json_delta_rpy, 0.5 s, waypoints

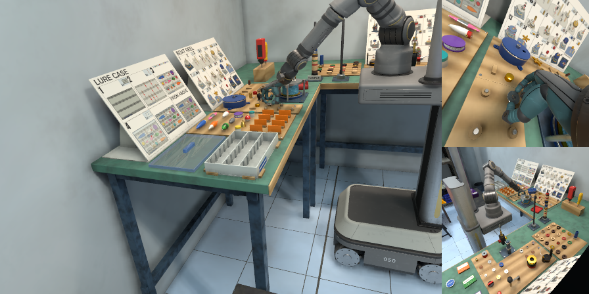R 519 196 814, 9 19 -98, 90 -43 0, 16, tips 14 19 90, 14 57 91, 5 37 62. Base. Camera 167 1428 1223, 40 -82 -42, -91 -39 -11

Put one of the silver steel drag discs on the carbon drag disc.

{"arm": {"grip": 0.12, "thumb": {"thumb_x": 0.9, "thumb_y": 5.3, "thumb_z": 0.0}, "index": {"index_x": 0.1, "index_y": -0.7, "index_z": 0.2}, "middle": {"middle_x": 0.0, "middle_y": 0.0, "middle_z": -0.7}}, "base": {"forward": 0.1, "left": -0.2, "turn_left": 0.0}}
